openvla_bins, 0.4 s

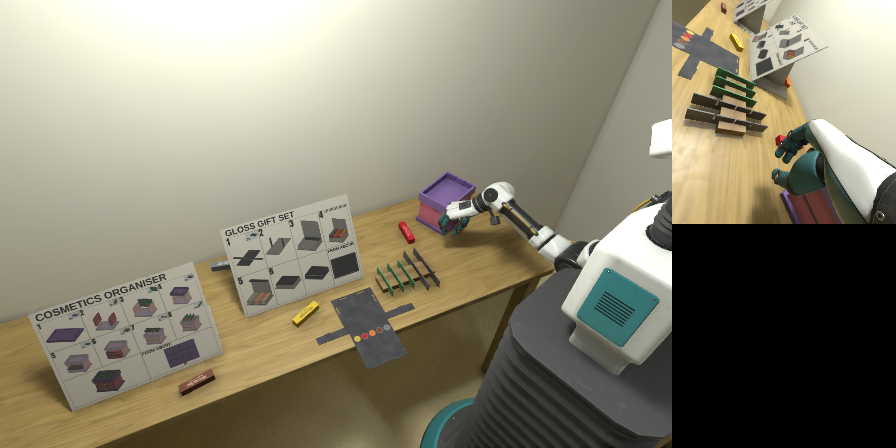R 398 25 1544, -12 67 74, -98 -19 1, 14, tips 15 32 125, 24 61 125, 7 61 125, -10 40 67, -22 39 59. Base. Camera 1981, -2 -72 -69

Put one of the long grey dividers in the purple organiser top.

129 128 128 128 128 128 38 128 128 128 128 128 128 128 128 128 128 128 128 128 128 128 111 73 174
